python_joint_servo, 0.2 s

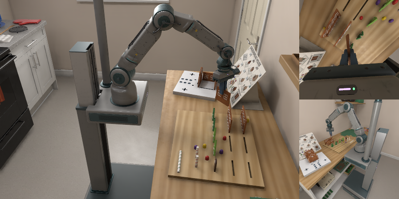R joints 9 29 15 98 -16 51 64, 594 1 222, 7 -8 -99, -77 -63 0, 6. Torso joints 605. Base. Camera 359 -1272 984, -10 83 -55, 99 11 -1
arm.servo_j([0.161, 0.513, 0.264, 1.704, -0.273, 0.896, 1.117])
arm.gripper.move(0.006)
torso.move(0.605)
base.move(0.000, 0.000, 0.000)

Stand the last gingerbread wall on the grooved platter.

arm.servo_j([0.092, 0.497, 0.289, 1.728, -0.285, 0.892, 1.130])
arm.gripper.move(0.005)
